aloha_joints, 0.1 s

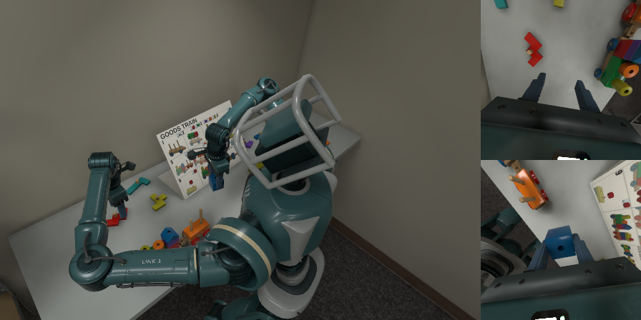R joints 115 27 -97 122 -68 83 32, 313 -52 199, 0 0 -100, 88 -48 0, 44. L joints 89 43 -80 89 -91 100 -56, 510 229 165, 0 0 -100, -98 20 0, 58. Torso joints 405. Base. Camera -111 532 938, 37 -65 -66, -83 -55 8
[1.562, 0.755, -1.392, 1.556, -1.581, 1.740, -0.970, 0.53, 2.011, 0.463, -1.687, 2.135, -1.192, 1.441, 0.553, 0.40, 0.405, 0.000, 0.000, 0.000]

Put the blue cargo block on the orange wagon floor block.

[1.561, 0.755, -1.392, 1.557, -1.581, 1.739, -0.970, 0.53, 1.999, 0.266, -1.642, 1.987, -1.174, 1.453, 0.515, 0.32, 0.405, 0.000, 0.000, 0.000]
